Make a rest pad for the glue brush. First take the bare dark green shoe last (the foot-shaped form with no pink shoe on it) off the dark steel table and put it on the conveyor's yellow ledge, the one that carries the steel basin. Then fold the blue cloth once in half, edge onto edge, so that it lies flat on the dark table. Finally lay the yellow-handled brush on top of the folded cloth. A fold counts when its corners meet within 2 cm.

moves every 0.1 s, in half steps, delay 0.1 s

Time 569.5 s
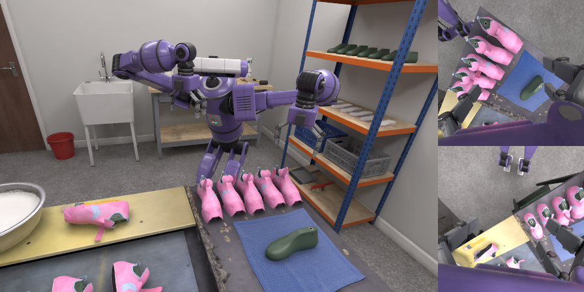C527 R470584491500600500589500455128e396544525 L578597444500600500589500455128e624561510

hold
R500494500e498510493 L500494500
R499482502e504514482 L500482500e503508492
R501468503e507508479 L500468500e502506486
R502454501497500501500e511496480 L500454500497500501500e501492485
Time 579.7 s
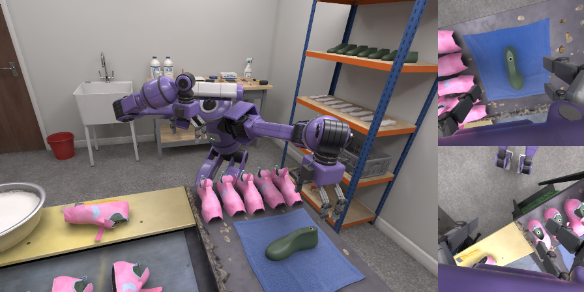C527 R470612491500600500589500455128e397590509 L580621392499600500533500406128e594594468

R447500527e445466564 L494554498501498498500
R427498537500500500500e430458593 L492566497
R414500543e425458614 L492562497500498500500
R412500545e429462626 L494548498
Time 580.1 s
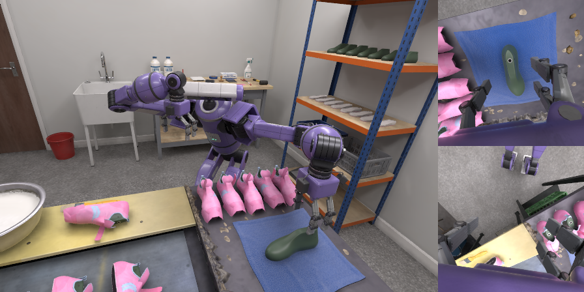C527 R457612498500600499589500455128e386583523 L578633392501600501534500406092e597596470

R412498545e441476622 L498528499
R409498546e449502612
R409500546e458516602
R409500546e464520604
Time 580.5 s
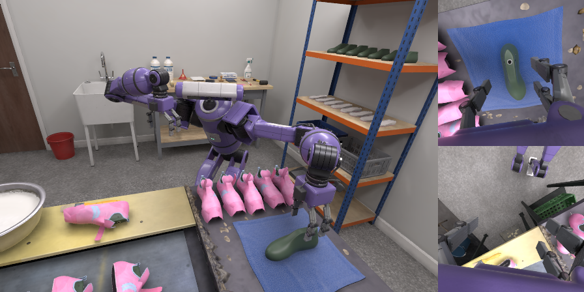C527 R437612508501600499589499455128e372579549 L578638392500600500534500406092e598597471

R410500544e473516607
R410500544e481514608 L500500500
R412498543e490512600
R420500539e497510592
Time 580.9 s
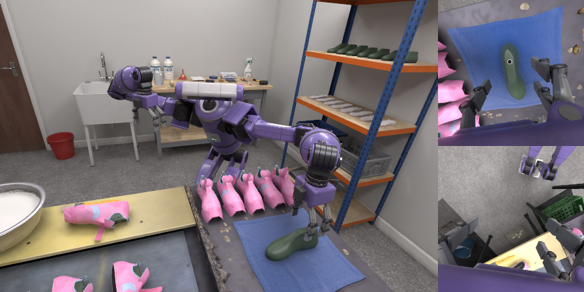C527 R417612518501600499589499455128e366583574 L578638392500600500534500406092e598597471

R435500531e501508574
R455500523e503506549
R475500511e503500522
R491500503
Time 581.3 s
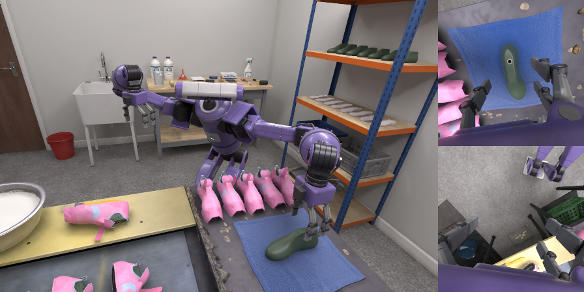C527 R405612524501600499589499455128e366584591 L578638392500600500534500406092e598597471

hold
hold
L500504500
L500520500
L500540500
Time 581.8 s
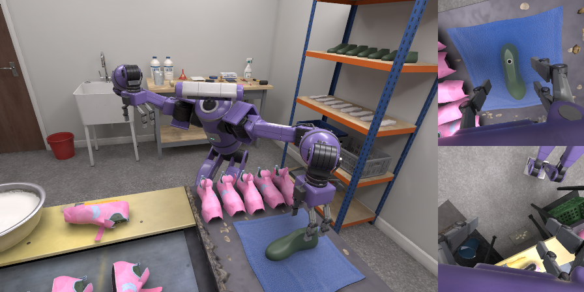C527 R404612524500600500589500455128e366584592 L578638392500600500534500406092e598597471

L501560498500498500500
L498570499
L498564499
L500550500e504498506
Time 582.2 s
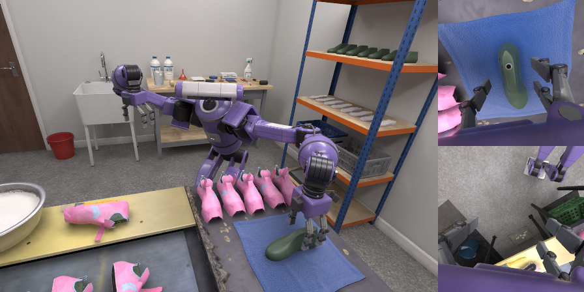C527 R404612524500600500589500455128e366584591 L578650391501600500535500406092e600599472

L500538500e503494505
L500526500e503496505
L502516501
hold
